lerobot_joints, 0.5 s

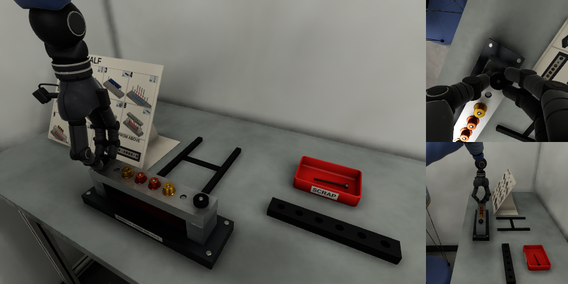R joints 120 21 -108 124 -69 19 167, 578 3 126, 0 0 -100, 91 43 0, 20, tips 0 -22 177, 15 20 178, -15 20 178. Torso joints 606. Base. Camera 319 -420 435, 74 40 -54, 47 -88 -1
{"j1.pos": 119.6, "j2.pos": 21.5, "j3.pos": -108.3, "j4.pos": 124.3, "j5.pos": -68.8, "j6.pos": 18.6, "j7.pos": 166.8, "grip.pos": 13, "thumb_x.pos": 0.0, "thumb_y.pos": -22.0, "thumb_z.pos": 176.6, "index_x.pos": 15.2, "index_y.pos": 20.4, "index_z.pos": 177.6, "middle_x.pos": -15.2, "middle_y.pos": 19.8, "middle_z.pos": 177.7, "t1.pos": 605.9, "forward.pos": 0.0, "left.pos": 0.0, "turn_left.pos": 0.0}

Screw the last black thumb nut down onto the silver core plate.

{"j1.pos": 120.0, "j2.pos": 21.5, "j3.pos": -108.5, "j4.pos": 124.3, "j5.pos": -68.5, "j6.pos": 18.9, "j7.pos": 165.7, "grip.pos": 25, "thumb_x.pos": 0.0, "thumb_y.pos": -30.9, "thumb_z.pos": 176.6, "index_x.pos": 15.2, "index_y.pos": 30.8, "index_z.pos": 177.7, "middle_x.pos": -15.2, "middle_y.pos": 28.8, "middle_z.pos": 177.7, "t1.pos": 606.0, "forward.pos": 0.0, "left.pos": 0.0, "turn_left.pos": 0.0}
